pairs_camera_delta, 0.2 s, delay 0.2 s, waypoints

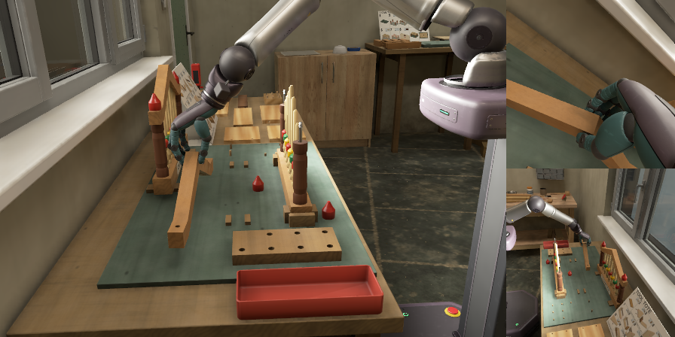R -141 -23 1018, 3 94 35, -100 3 1, 24, tips 16 26 124, 22 65 125, 4 65 125, -13 65 121, -27 61 109. Base. Camera 510, -3 -94 -35

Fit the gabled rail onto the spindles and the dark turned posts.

position x=+58 y=-92 z=+15 rotation rx=+0.3 ry=+0.8 rz=+0.4 grip=-15 thumb thumb_x=+2 thumb_y=+29 thumb_z=-10 index index_x=-1 index_y=-17 index_z=-6 middle middle_x=+1 middle_y=-10 middle_z=-4 ring ring_x=+0 ring_y=-3 ring_z=-1 little little_x=+0 little_y=+0 little_z=+0 | base forward=+0 left=+0 turn_left=+0.0
